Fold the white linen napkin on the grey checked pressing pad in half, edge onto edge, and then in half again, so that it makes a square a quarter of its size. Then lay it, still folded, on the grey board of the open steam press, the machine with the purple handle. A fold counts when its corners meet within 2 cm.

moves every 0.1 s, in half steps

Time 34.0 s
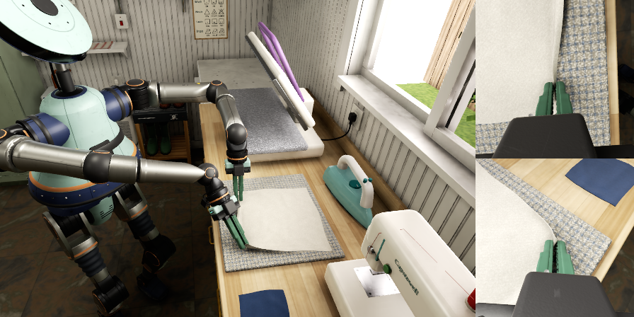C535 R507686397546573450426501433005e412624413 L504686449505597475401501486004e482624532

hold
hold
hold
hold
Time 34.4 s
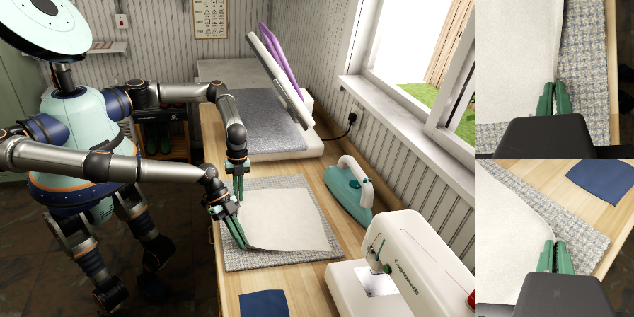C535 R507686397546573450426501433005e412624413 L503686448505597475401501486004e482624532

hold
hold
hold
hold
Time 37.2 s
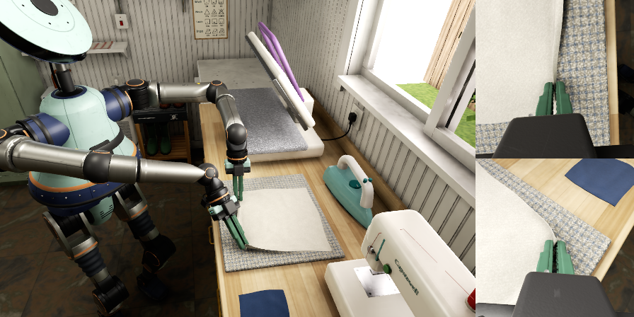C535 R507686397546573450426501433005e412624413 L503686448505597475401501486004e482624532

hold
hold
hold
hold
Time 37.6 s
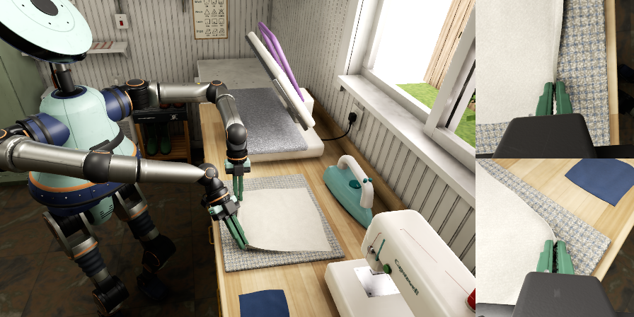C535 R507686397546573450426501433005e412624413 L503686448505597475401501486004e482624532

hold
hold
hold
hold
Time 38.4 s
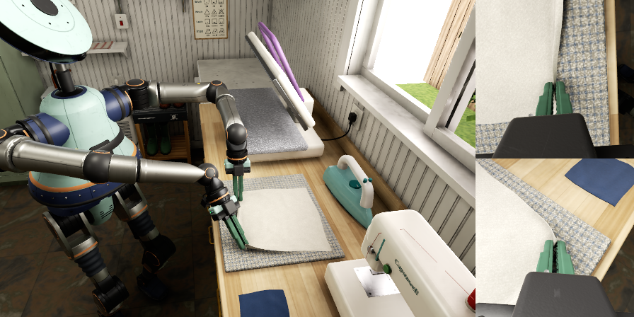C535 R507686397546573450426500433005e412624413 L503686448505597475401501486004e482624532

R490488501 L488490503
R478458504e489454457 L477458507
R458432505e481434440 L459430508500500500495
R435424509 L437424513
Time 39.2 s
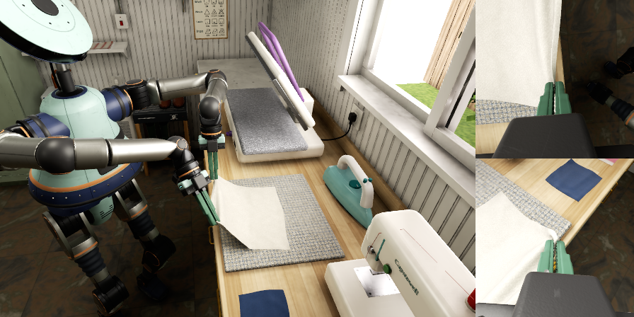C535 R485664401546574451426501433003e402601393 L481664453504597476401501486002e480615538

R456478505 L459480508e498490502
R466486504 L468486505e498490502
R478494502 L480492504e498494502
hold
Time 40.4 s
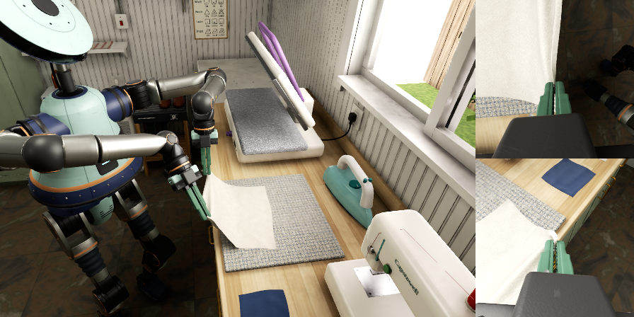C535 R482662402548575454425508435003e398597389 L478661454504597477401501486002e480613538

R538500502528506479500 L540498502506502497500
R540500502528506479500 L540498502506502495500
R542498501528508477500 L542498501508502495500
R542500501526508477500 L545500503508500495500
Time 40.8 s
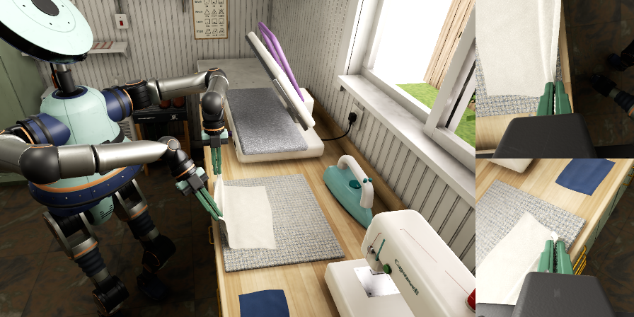C535 R490662402558574466425532443003e397601385 L487661454506598482401504488002e480613536

R543500503526506477500 L545500503506500497500
R543500503526506477500 L545500503506502497500
R545498503526506479500 L546500501506502495500
R545500503526506479500 L546502501506500495500
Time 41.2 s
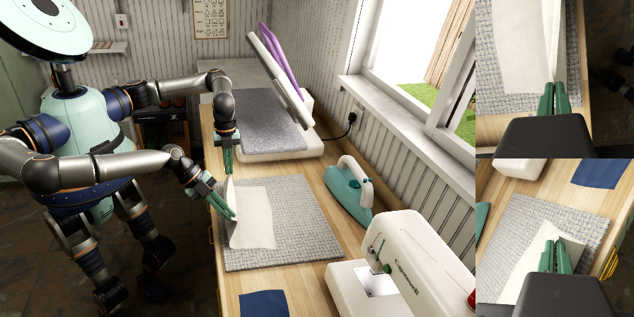C535 R500662403568569476429554455003e397607383 L497661455508599486401507489002e481612533

R547508503526506479500 L549508503506500495500
R549516503526506479500 L549516503506502495500
R549526505524506479500 L551528503506502495500
R551536505524506479500 L553538502506500497500
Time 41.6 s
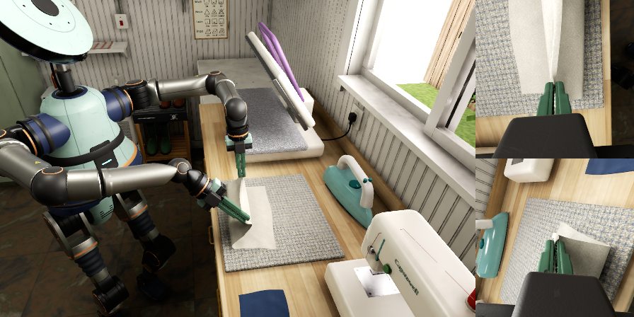C535 R510666403577562485437571470003e399616383 L507666455510599490401509490002e482614530

R551544505522504480495 L555546502506500497500e504512479
R549546503522504482500 L551546503506502495500e504512479
R530530501515504488500 L532530503e501508492
R510510501 Le500502498
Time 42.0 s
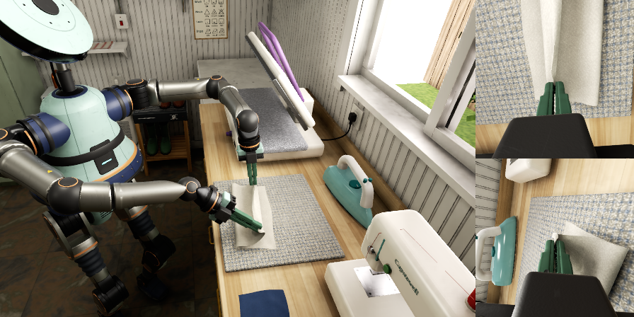C535 R518674403583555490444581481002e402626387 L516673456512599493401511491002e482616526

R500498502500500498500
hold
L500500500
hold
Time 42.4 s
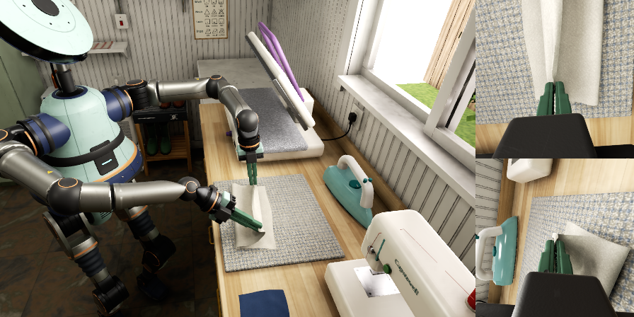C535 R518674404583554490445581481002e402627387 L516673456512599493401512491002e482616526

hold
R516518500 L516518500
R530536503 L532534503
R539544504 L539544504
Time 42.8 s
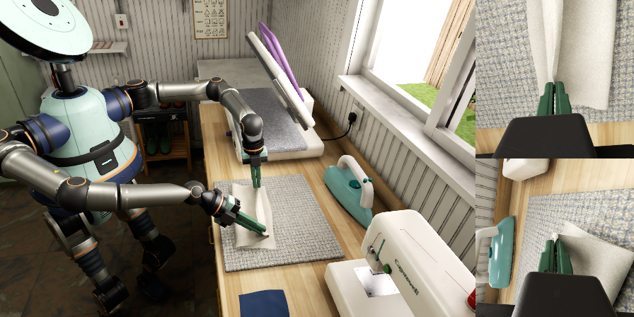C535 R522679404583555490445581481002e404629392 L520678456512599493401511491002e482618525

R534536502 L534538502
R520520502 L522522502
hold
R500500498
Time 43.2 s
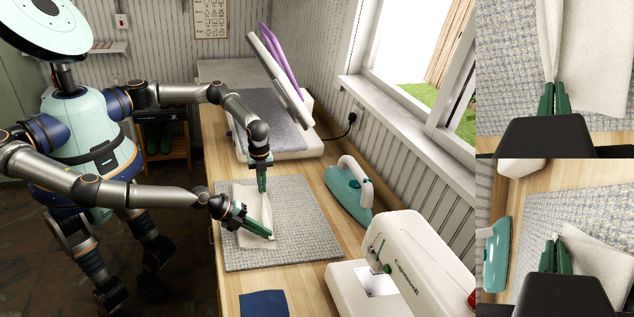C535 R526682404583554490445581481002e408633399 L524682456512599493401512491002e483620523

hold
R500502500500500500522 L500500500500500500522
hold
R500500500
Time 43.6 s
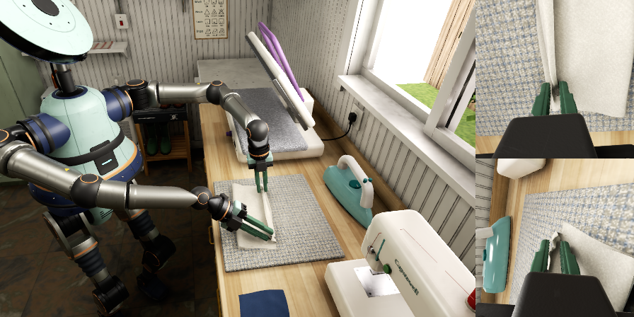C535 R526683404583554490445581480020e408633399 L524682456512599493401512491016e483620523

hold
hold
R502500500500498500500 L504498500500496500500
R508496501500494500500 L508494499500492500500
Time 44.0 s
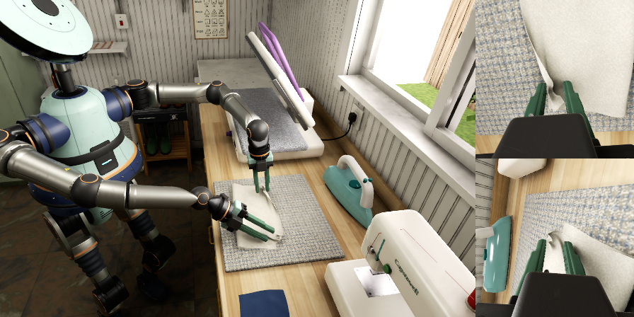C535 R526682404583554491445581480024e408633399 L525682456512599493401512489024e483620523

R510476501500486500500 L510476499500486500500
R508452501500478500500 L508454501500478500500
R500438496500470500500 L500440500500470500500
R490438497500466500500 L490440499500466500500
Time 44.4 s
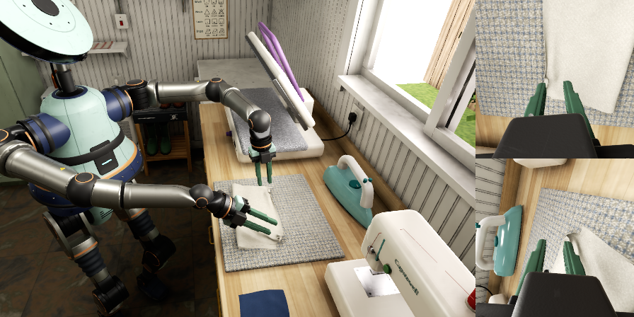C535 R527673404583555506449581471024e407630397 L525672456513599495405511471024e482617521

R488458499498474498500 L488460499502476500500
R494480501498486498500 L494484499502488500500e498486498
L500498500e498492500
hold
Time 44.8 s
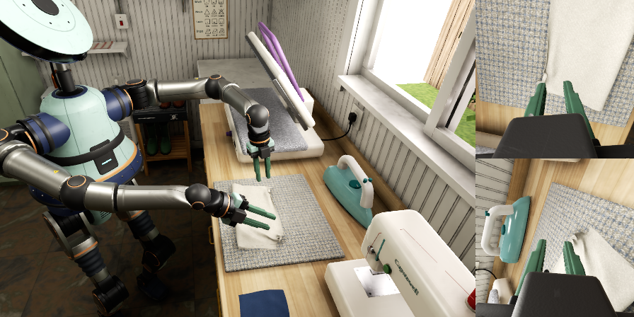C535 R526669404583554513452581466024e405629393 L524668456514599497408512463024e482614521

hold
hold
R502512500500500500492 L500516514500500500492
R504522496500500500485 L501530526500500500485
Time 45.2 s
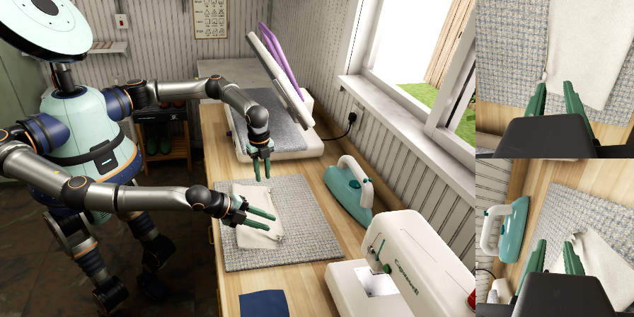C535 R526670404583555513452581466019e405630394 L524670458514599497408512463024e482614522

R504528496 L501536528
R504526496500500500486 L500532522500502500476
R502528496 L500532516
R502528498 L501532512
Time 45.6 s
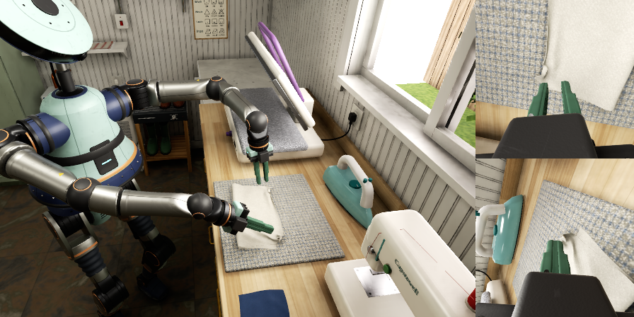C535 R527676403583555514452581466000e406634397 L525677463514599497407512464013e482618527

R502528498 L499532506
R500530498 L500530502
R500530500 L500530500
R500528500 L500528500
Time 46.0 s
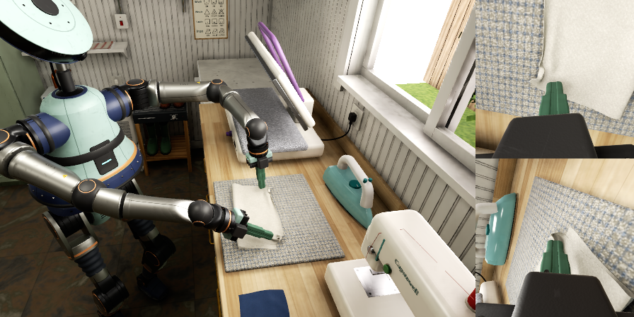C535 R527683403583555514452581466000e407637400 L524684463514599497407512464000e482620527

R500518500 L500516500
L500506500
hold
hold
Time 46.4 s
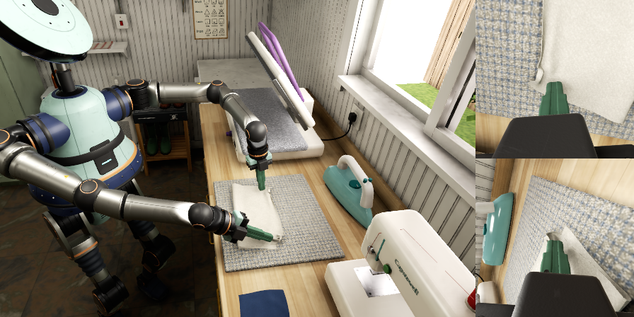C535 R527684403583555514452581466000e407638401 L525685463514599497407512464000e482621527

R498502498 L496502500
R496504496 L494504501
R491504495 L492504501
R489502493 L488502499
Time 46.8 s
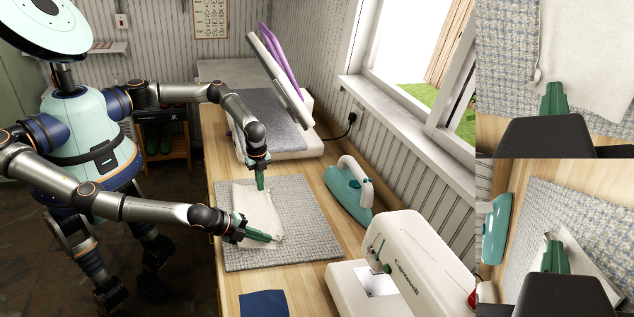C535 R525685402583555513452581466000e406639399 L523686463514599497407512464000e482622528

R485500490 L482502500
R481498490 L480502502e499494512
R479500488 L476502503e499494512
R477500488 L476502501
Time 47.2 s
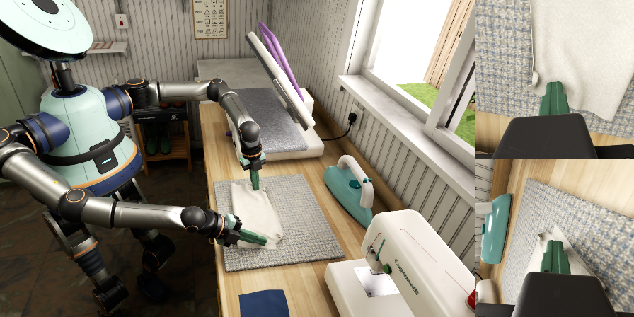C535 R521685400583555513452581466000e402638391 L519686463514599497407512464000e482621530

R485502494 L486502502
R494500499 L494502501
hold
hold
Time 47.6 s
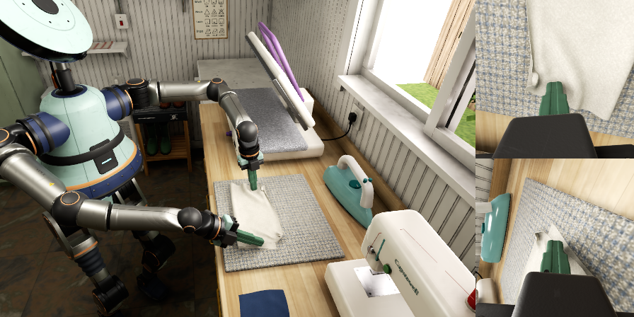C535 R520685399583555513452581466000e400637388 L517686463514599497407512464000e482621531

R504486504
R511476511
R529484525
R546500533
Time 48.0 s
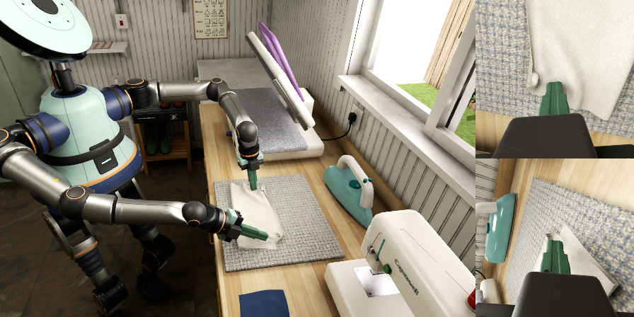C535 R524682403583555514452581466000e403636392 L517686463514599497407512464000e482621531

R535512526
R511516511
R502518498
R500518498
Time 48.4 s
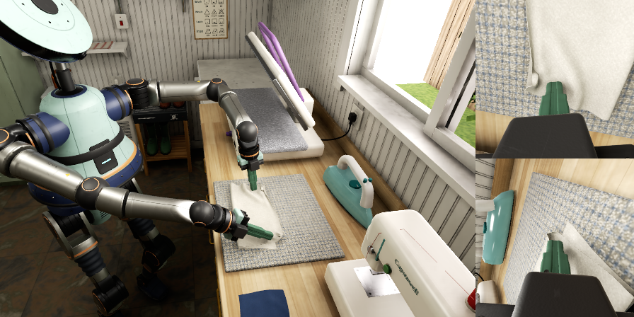C535 R527685405583555514452581466000e408638403 L517686463514599497407512464000e482621531

R500512502
hold
hold
R498504498
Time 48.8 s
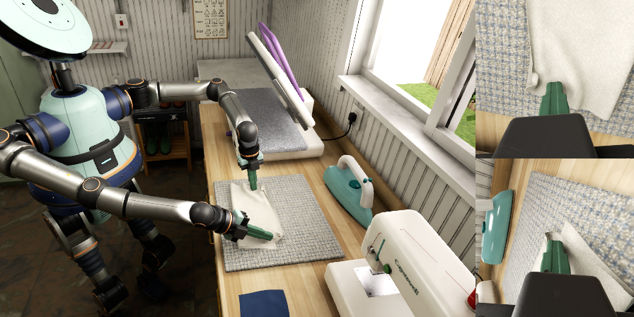C535 R527686405583554514452581466000e408639404 L517686463514599497407512464000e482621531

R496504496
R493504493
R489504489
R482502484
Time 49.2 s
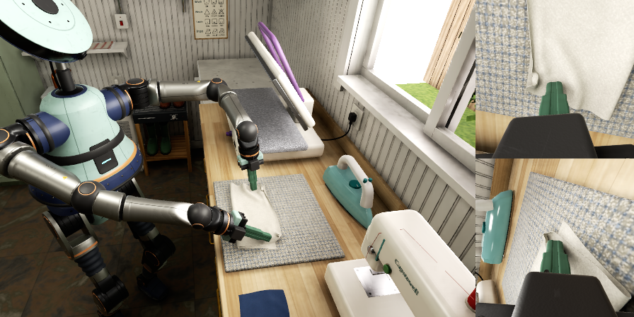C535 R525685404583554514453581466000e406639400 L517686463514599497407512464000e482621531

R478504480
R476504478
R474504479
R480504484
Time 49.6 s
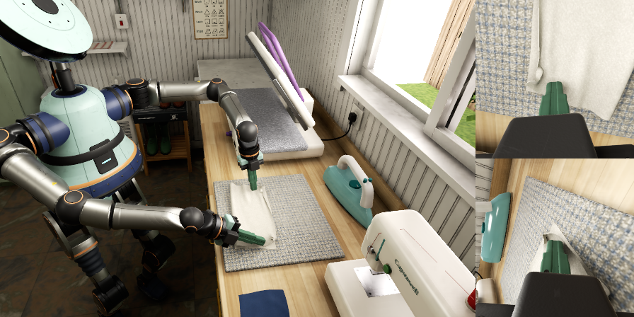C535 R520685400583554514453581466000e401638390 L517686463514599497407512464000e482621531

hold
hold
hold
L504486500
L510472499
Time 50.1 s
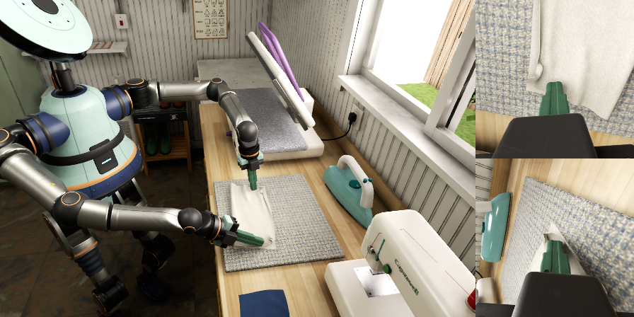C535 R520685400583554514453581466000e401638388 L517685463514599497407512464000e482620531

L528474495
L541488492
L532504495
L514516498
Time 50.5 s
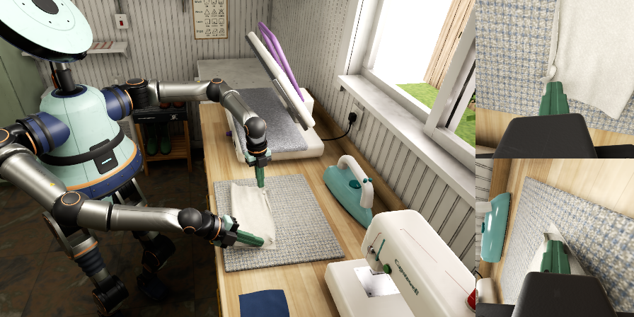C535 R520685400583554514453581466000e400638388 L524682462513599497407511464000e482620527

L506522501
L504524504
L503514510
L504504518
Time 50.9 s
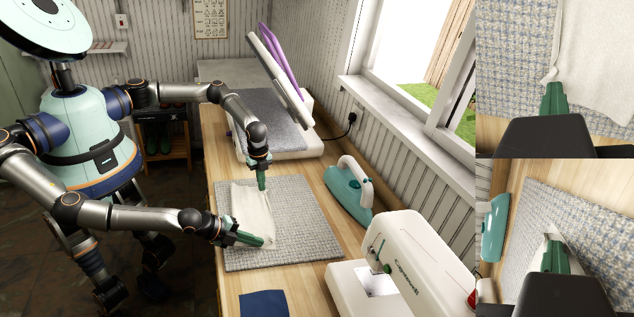C535 R520685400583554514453581466000e400638388 L525686463514599497407512464000e482622527

L502504520
L502502518
L501500512
L500494504
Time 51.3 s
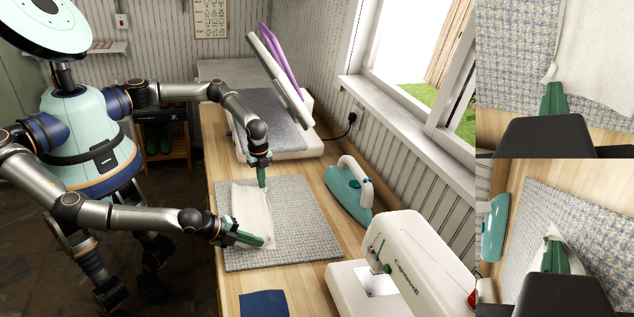C535 R520685400583554514453581466000e400638388 L525686467514599497407512464000e482622531

L500482496
Re500500498 L499470490e502482496
L497458486e501476490
L494452485
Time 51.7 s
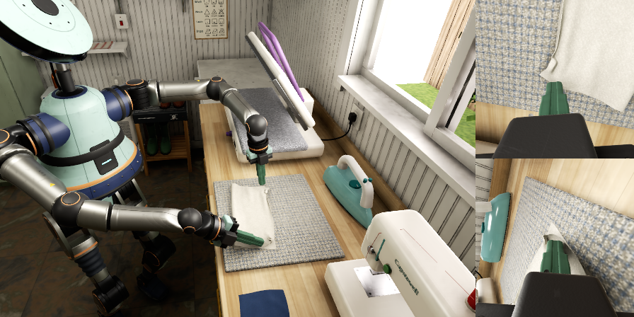C535 R520685400583554514453581466000e401638388 L524680465514599497407512464000e482618530

L497468488
L499490494
hold
hold
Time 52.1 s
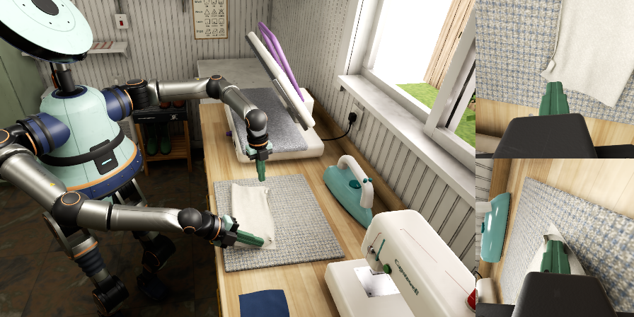C535 R520685400583554514453581466000e401638388 L524675464514599497407512464000e482617528

L513524487
L523546475
L518548480
L505536493
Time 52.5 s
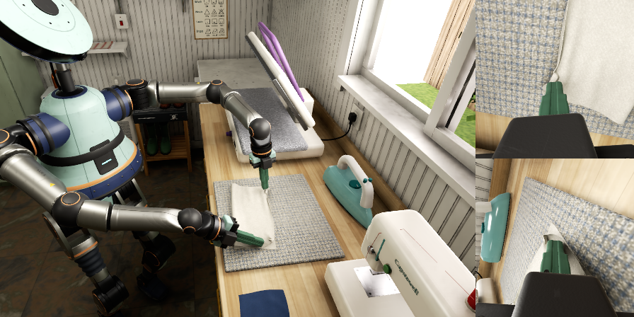C535 R520685400583554514453581466000e401638388 L527683460513599497407512464000e483620523

L500524500
L500518500
L496510502
L490506505
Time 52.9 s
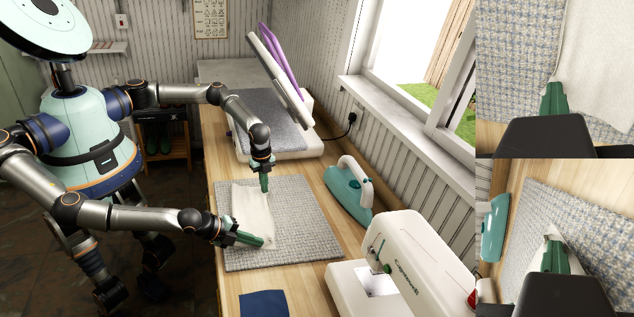C535 R520685400583554513453581466000e401638388 L527686460514599497407512464000e483622523

L483506510
L475506515
L472506517
L474506517500498502500
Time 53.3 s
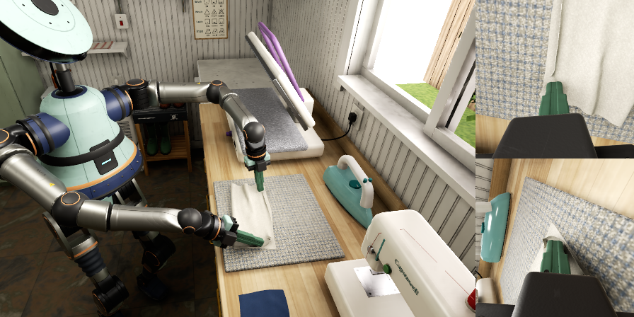C535 R520685400583554514453581466000e401638388 L522686462514599496407512464000e482622528

L479506514
L485506510
L491502507
L496496504
